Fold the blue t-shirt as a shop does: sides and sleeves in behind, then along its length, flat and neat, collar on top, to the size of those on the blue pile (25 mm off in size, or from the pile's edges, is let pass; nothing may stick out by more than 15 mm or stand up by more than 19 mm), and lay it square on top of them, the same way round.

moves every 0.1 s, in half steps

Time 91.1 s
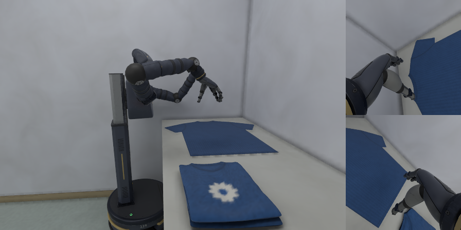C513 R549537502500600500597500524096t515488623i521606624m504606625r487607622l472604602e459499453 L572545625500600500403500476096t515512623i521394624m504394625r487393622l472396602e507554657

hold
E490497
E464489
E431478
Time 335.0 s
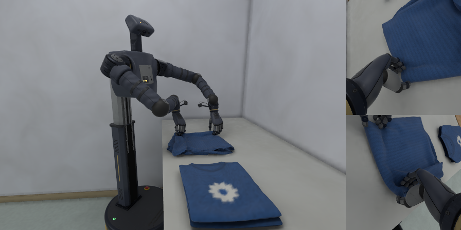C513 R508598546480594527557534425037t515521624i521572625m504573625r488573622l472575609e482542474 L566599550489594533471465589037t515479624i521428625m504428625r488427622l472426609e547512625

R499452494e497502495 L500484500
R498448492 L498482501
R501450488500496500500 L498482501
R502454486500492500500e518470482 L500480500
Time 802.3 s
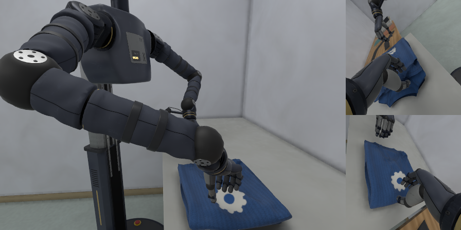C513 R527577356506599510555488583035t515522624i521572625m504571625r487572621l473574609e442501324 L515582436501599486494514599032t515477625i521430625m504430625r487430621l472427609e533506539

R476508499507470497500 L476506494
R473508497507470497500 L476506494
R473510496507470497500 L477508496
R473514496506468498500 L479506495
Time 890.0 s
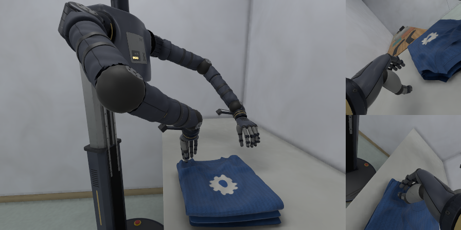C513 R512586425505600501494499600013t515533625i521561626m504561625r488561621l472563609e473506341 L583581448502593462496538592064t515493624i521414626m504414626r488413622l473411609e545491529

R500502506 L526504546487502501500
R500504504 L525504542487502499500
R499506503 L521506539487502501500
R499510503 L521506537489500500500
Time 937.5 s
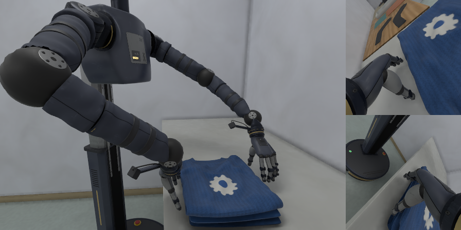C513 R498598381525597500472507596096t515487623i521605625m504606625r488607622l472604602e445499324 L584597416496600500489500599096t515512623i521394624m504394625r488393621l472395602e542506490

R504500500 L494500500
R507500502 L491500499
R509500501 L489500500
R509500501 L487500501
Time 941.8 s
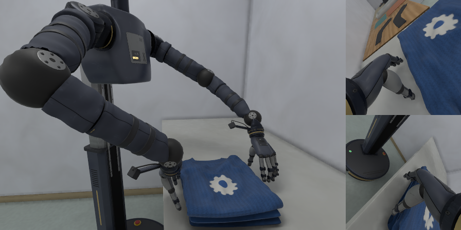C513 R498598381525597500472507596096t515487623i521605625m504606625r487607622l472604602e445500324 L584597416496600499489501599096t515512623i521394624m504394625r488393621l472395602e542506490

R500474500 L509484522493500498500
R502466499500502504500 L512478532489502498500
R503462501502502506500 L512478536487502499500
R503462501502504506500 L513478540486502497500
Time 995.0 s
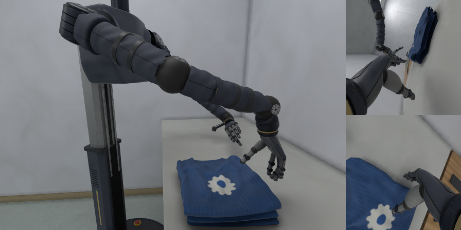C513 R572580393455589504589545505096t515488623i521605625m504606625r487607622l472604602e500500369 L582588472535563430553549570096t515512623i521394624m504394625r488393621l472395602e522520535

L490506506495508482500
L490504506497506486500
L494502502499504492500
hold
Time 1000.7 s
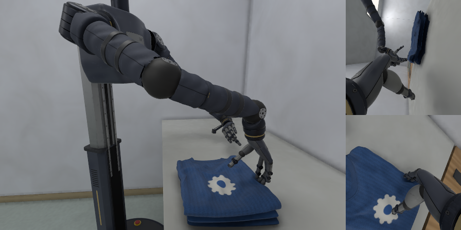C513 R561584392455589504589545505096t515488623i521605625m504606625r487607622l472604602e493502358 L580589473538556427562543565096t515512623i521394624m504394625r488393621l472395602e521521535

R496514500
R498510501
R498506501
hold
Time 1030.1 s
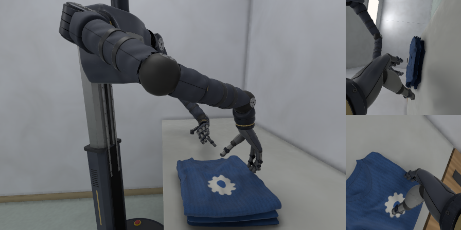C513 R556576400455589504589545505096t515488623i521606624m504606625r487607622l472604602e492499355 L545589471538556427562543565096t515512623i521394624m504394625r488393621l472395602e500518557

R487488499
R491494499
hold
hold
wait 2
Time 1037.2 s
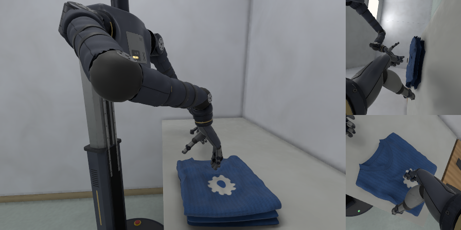C513 R521574401455589504589545505096t515488623i521606624m505606625r487607622l472604602e472500336 L545589471538556427562543565096t515512623i521394624m504394625r488393621l472395602e500518557

R445504497
R449506496
R449506496e475498484
R454508496
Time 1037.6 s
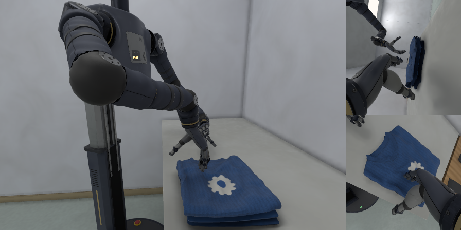C513 R509575401455589504589545505096t515488623i521606624m505606625r487607622l472604602e465500332 L545589471538556427562543565096t515512623i521394624m504394625r488393621l472395602e500518557

R460508496
R465512498
R470516499
R474522499
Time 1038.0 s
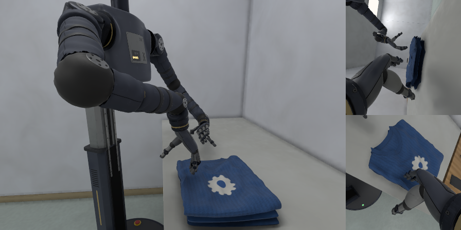C513 R502578400455589504589545505096t515488623i521606624m505606625r487607622l472604602e460501330 L545589471538556427562543565096t515512623i521394624m504394625r488393621l472395602e500518557

R478528498
R486530497
R491530499
R496526501
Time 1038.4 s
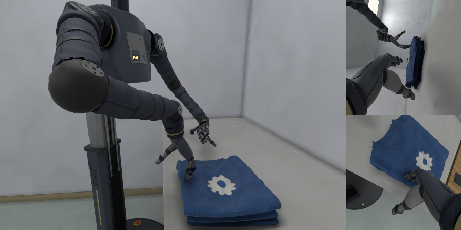C513 R498584400455589504589545505096t515488623i521606624m505606625r487607622l472604602e458504331 L545589471538556427562543565096t515512623i521394624m504394625r488393621l472395602e500518557

R498522501
R498514501
R497506499
R496502500m499500500
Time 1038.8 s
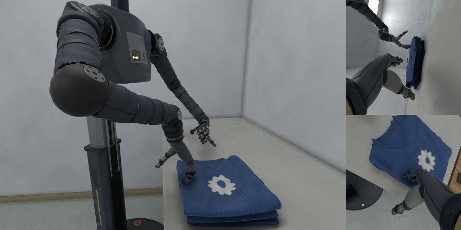C513 R498587400455589504589545505096t515488623i521606624m504606625r487607622l472604602e457505332 L545589471538556427562543565096t515512623i521394624m504394625r488393621l472395602e500518557

R496500500
R496500500
R496500500
R496494500
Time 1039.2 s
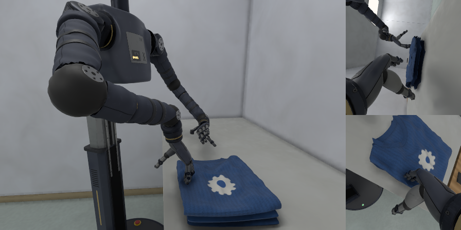C513 R497587400455589504589545505096t515488623i521606624m504606625r487607622l472604602e457505331 L545589471538556427562543565096t515512623i521394624m504394625r488393621l472395602e500518557

R497486499
R500478500e506486493
R502474499
R504472500
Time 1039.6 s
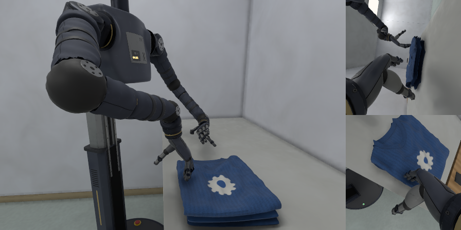C513 R497583400455589504589545505096t515488623i521606624m504606625r487607622l472604602e457503330 L545589471538556427562543565096t515512623i521394624m504394625r488393621l472395602e500518557

R509470501
R511472502
R513476501
R515480501
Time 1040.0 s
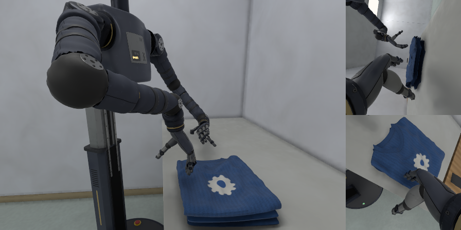C513 R499577400455589504589545505096t515488623i521606624m504606625r487607622l472604602e459501329 L545589471538556427562543565096t515512623i521394624m504394625r488393621l472395602e500518557

R515484501
hold
R503498501
hold
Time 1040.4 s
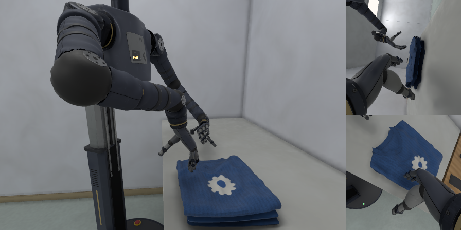C513 R501575400455589504589545505096t515488623i521606624m504606625r487607622l472604602e460500330 L545589471538556427562543565096t515512623i521394624m504394625r488393621l472395602e500518557

hold
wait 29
R504504500
R508508499
R511510500
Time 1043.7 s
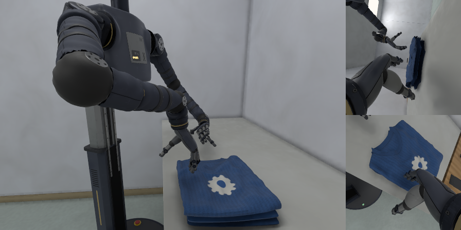C513 R502576400455589504589545505096t515488623i521606624m504606625r487607622l472604602e461501330 L545589471538556427562543565096t515512623i521394624m504394625r488393621l472395602e500518557

R511512500
R511516502
R509518501
R504518500
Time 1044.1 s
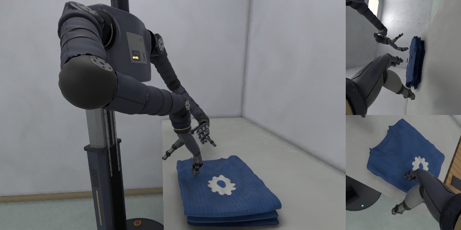C513 R504579400454589504589545505096t515488623i521606624m504606625r487607622l472604602e462502331 L545589471538556427562543565096t515512623i521394624m504394625r488393621l472395602e500518557

R502520499
R500520500
R500520500
R500518500
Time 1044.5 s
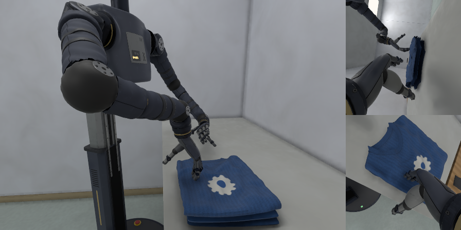C513 R504584400455589504589545505096t515488623i521606624m504606625r487607622l472604602e462504332 L545589471538556427562543565096t515512623i521394624m504394625r488393621l472395602e500518557

R498518501
R498516501
R500510500
R500496500
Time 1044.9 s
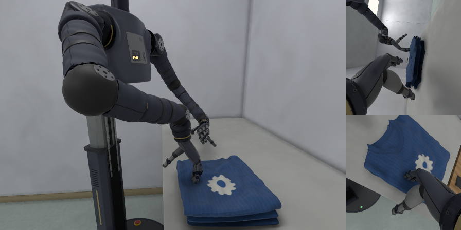C513 R504587400455589504589545505096t515488623i521606624m504606625r487607622l472604602e462505333 L545589471538556427562543565096t515512623i521394624m504394625r488393621l472395602e500518557

R500484500e507488495
R500478500m501500500
R501478502
R501484513
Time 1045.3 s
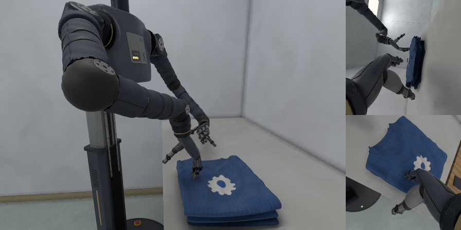C513 R504582401455589504589545505096t515488623i521606624m504606625r487607622l472604602e462503332 L545589471538556427562543565096t515512623i521394624m504394625r488393621l472395602e500518557

R501490525
R499494537
R501494540
R501494542
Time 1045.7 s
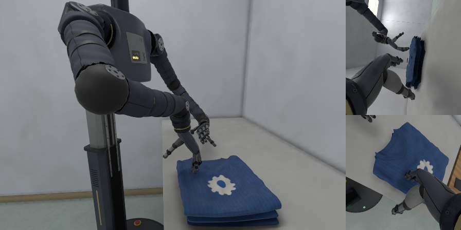C513 R505581407455589504589545505096t515488623i521606624m504606625r487607622l472604602e466506336 L545589471538556427562543565096t515512623i521394624m504394625r488393621l472395602e500518557

R499494541
R498496539
R498498535
R500500528
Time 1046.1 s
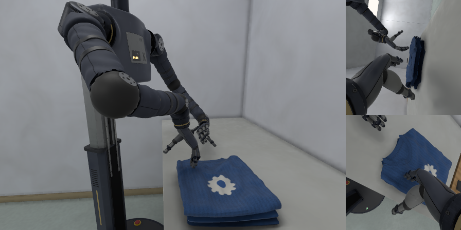C513 R504580417455589504589545505096t515488623i521606624m504606625r487607622l472604602e470509341 L545589471538556427562543565096t515512623i521394624m504394625r488393621l472395602e500518558

R501500519
R500502511
R499508503
R500518500e503500503
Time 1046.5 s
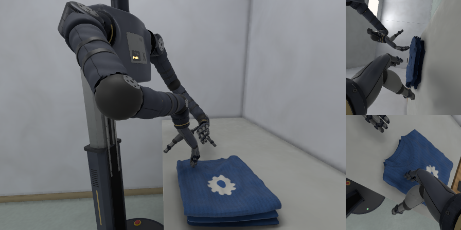C513 R504581419455589504589545505096t515488623i521606624m504606625r487607622l472604602e471510343 L545589471538556427562543565096t515512623i521394624m504394625r488393621l472395602e500518558

R500526500
R500528500
R498524501
R500506500
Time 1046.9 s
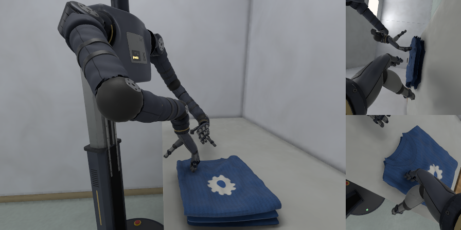C513 R504587419454589504589545505096t515488623i521606624m504606625r487607622l472604602e471512344 L545589471538556427562543565096t515512623i521394624m504394625r488393621l472395602e500518557

R499486498
R499476498m499500500
R502476499
R509478496
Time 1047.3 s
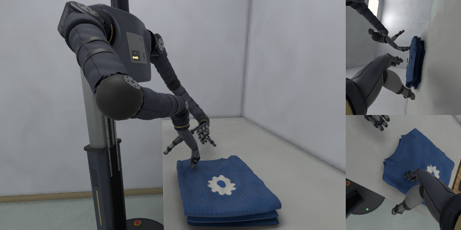C513 R505582418455589504589545505096t515488623i521606624m504606625r487607622l472604602e471510343 L545589471538556427562543565096t515512623i521394624m504394625r488393621l472395602e500518557

R516480492
R521478488
R524476484
R522476485
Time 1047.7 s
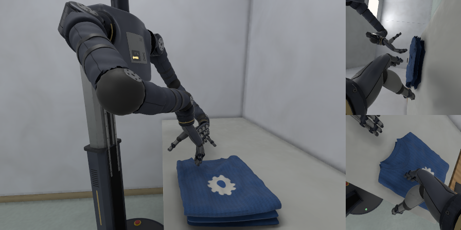C513 R510577416455589504589545505096t515488623i521606624m504606625r487607622l472604602e473507342 L545589471538556427562543565096t515512623i521394624m504394625r488393621l472395602e500518557

R519480488
R510488494
hold
hold
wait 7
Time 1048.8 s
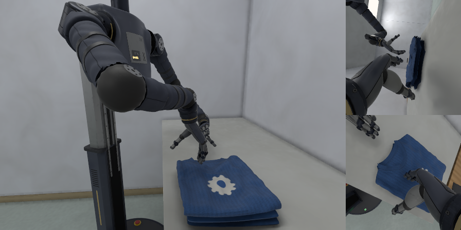C513 R511575414455589504589545505096t515488623i521606624m504606625r487607622l472604602e474506341 L545589471538556427562543565096t515512623i521394624m504394625r488393621l472395602e500518557

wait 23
R506500493
R514500486
R521500481
R523500481
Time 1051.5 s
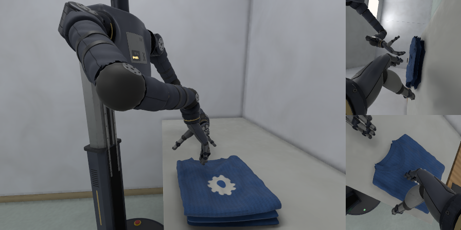C513 R513575413455589504589545505096t515488623i521606624m504606625r487607622l472604602e474505340 L545589471538556427562543565096t515512623i521394624m504394625r488393621l472395602e500518557

R524500480
R526500479e507486497
R527500477
R530500473
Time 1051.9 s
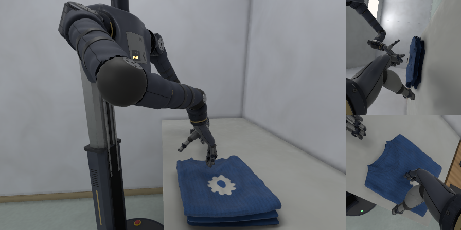C513 R520575407455589504589545505096t515488623i521606624m504606625r487607622l472604602e475502339 L545589471538556427562543565096t515512623i521394624m504394625r488393621l472395602e500518557

R530500473
R532500473
R532500471
R533498470
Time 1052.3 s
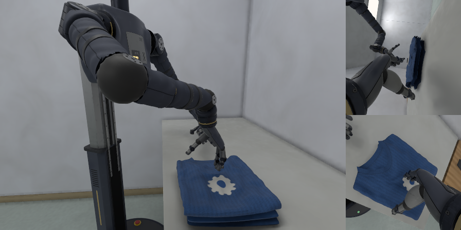C513 R526575401454589504589545505096t515488623i521606624m504606625r487607622l472604602e475501339 L545589471538556427562543565096t515512623i521394624m504394625r488393621l472395602e500518557

R533500470
R533500470
R532500471
R533500470
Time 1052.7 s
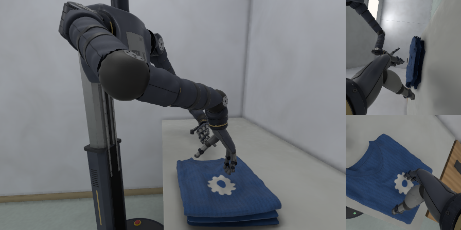C513 R534575395454589504589545505096t515488623i521606624m504606625r487607622l472604602e476499339 L545589471538556427562543565096t515512623i521394624m504394625r488393621l472395602e500518557

R532500473
R532500473
R532504471e512492504
R531510469e513494506
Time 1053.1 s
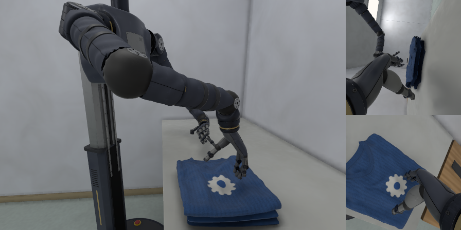C513 R540575389454589504589545505096t515488623i521606624m504606625r487607622l472604602e478498339 L545589471538556427562543565096t515512623i521394624m504394625r488393621l472395602e500518557

R529518470
R524522474
R515524483
R510524492
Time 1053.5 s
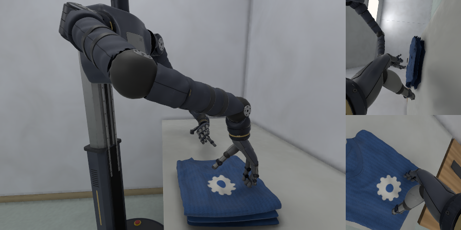C513 R546579383454589504589545505096t515488623i521606624m504606625r487607622l472604602e480499342 L545589471538556427562543565096t515512623i521394624m504394625r488393621l472395602e500518557

R505526496
R502526499
R502526499
R500522500
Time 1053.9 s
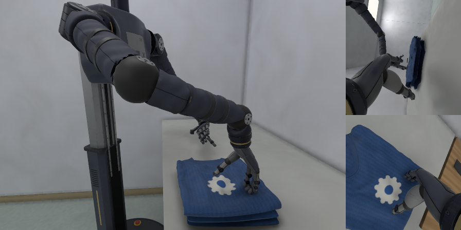C513 R547586383454589504589545505096t515488623i521606624m504606625r487607622l472604602e481502344 L545589471538556427562543565096t515512623i521394624m504394625r488393621l472395602e500518557

R500506500
R500486500
R500474500
R497470499
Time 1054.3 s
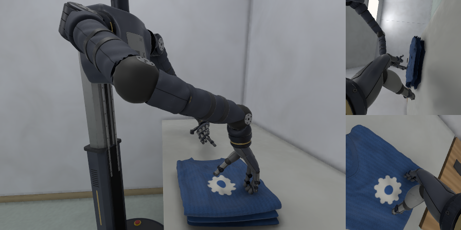C513 R547584383455589504589545505096t515488623i521606624m504606625r487607622l472604602e481501344 L545589471538556427562543565096t515512623i521394624m504394625r488393621l472395602e500518557

R495470498
R490470497
R484472498
R478474493
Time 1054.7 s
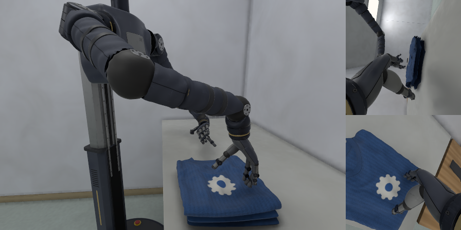C513 R545578382455589504589545505096t515488623i521606624m504606625r487607622l472604602e479499340 L545589471538556427562543565096t515512623i521394624m504394625r488393621l472395602e500518557

R478480493e488484481
R481484495
R489492498
hold
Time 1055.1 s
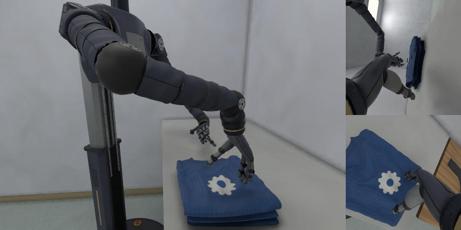C513 R541574381455589504589545505096t515488623i521606624m504606625r487607622l472604602e476496336 L545589471538556427562543565096t515512623i521394624m504394625r488393621l472395602e500518557

hold
hold
hold
hold
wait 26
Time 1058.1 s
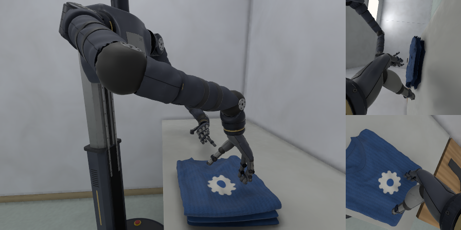C513 R541575381455589504589545505096t515488623i521606624m504606625r487607622l472604602e476496337 L545589471538556427562543565096t515512623i521394624m504394625r488393621l472395602e500518557

R495492487499500498500 L497490510501496504500
R489484472500500496500 L495480519503490507500
R484478463499500492500 L490474525505486509500
R480476459499498492500 L487472527506486510500
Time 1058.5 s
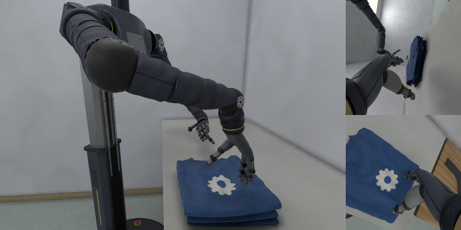C513 R540572377457590504590543505096t515488623i521606624m504606625r487607622l472604602e472494333 L545587474540559429557544569096t515512623i521394624m504394625r488393621l472395602e498513562

R478474453500498489500 L489468532507484512500
R475474447500498489500 L490466534507482512500
R472474444500498489500 L488462537508480514500
R470472443500498489500 L487462537506478517500
